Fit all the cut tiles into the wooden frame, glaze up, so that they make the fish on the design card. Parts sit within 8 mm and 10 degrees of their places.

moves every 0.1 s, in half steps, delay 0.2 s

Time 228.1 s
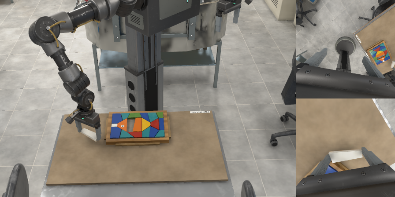C538 R431779549500600500411500545096e399657564 L586687623500600500425500434110e624590667

R584496538500392500500
R585498539500390500500
R585500539500392500500e551534455
R587500538502390499500e561534451
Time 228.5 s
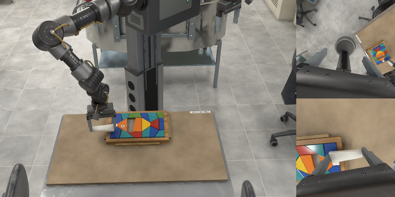C538 R448777557500600500406500467096e405662558 L586687623500600500425500434110e624590667

R586502537502392499500e573536449
R583506539501394502500
R576508535500404500500
R566508530500416500500
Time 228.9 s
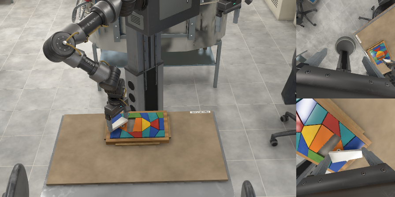C538 R463777564500600500446500416096e415667550 L586687623500600500425500434110e624590667

R548508524502438499500
R532506515500460500500
R514502507500480500500
R504500502
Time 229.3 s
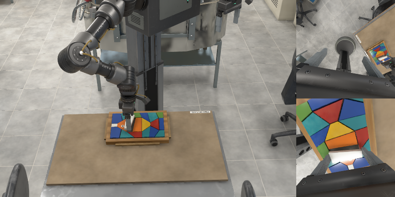C538 R475779569500600500496500400096e429674543 L587687623500600500425500434110e624590667

hold
hold
R500504500
R501508502
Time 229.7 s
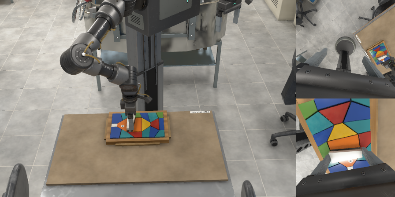C538 R476779570500600500501500400096e431676542 L586687623500600500425500434110e624590667

R501514502
R498516501
R498514501
R500510500
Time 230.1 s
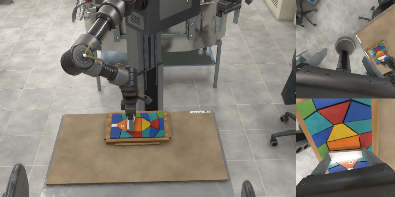C538 R476781570500600500501500400096e432677542 L586687623500600500425500434110e624590667

R502506499
R500504500500500500514
R501502502500500500508
hold
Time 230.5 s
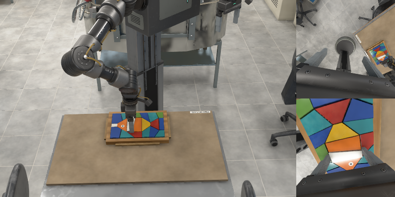C538 R476783570500600500501500400096e432678542 L586687623500600500425500434110e624590667

hold
hold
hold
R500498500
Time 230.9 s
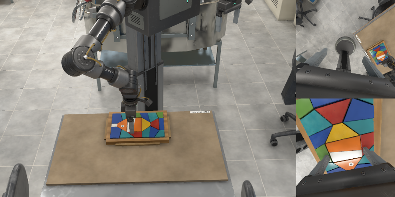C538 R477784570500600500501500400104e432678542 L586687623500600500425500434110e624590667

R500492500
R502484499
R505476490
R513468478500500500505
R526444453e509458486
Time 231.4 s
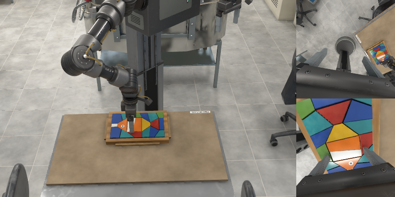C538 R477781569500600500501500400104e432677542 L586687623500600500425500434110e624590667

R538420434
R545406423
R543408428
R532428443
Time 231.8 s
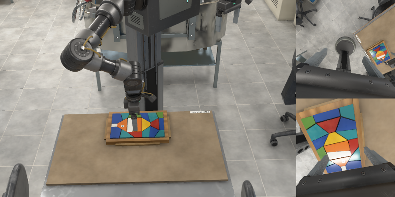C538 R482769560501600500501500400109e432670540 L586687623500600500425500434110e624590666

R521452463
R510478484
hold
R502500499
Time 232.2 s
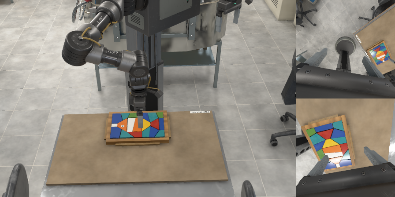C538 R488756550500600500501500400109e434662538 L587687623500600500425500434110e624590666

hold
hold
R500500500
hold
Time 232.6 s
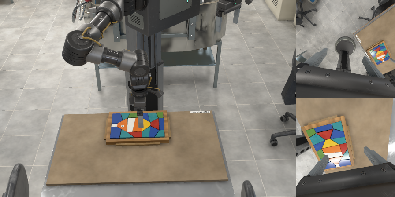C538 R488756549500600500501500400109e435662538 L586687623500600500425500434110e624590666

hold
hold
hold
hold
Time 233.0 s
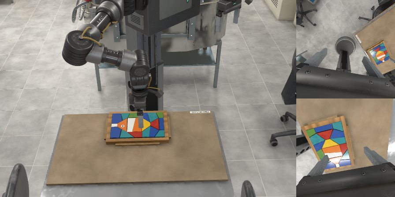C538 R488756549500600500501500400109e434662538 L586687623500600500425500434110e624590666

done
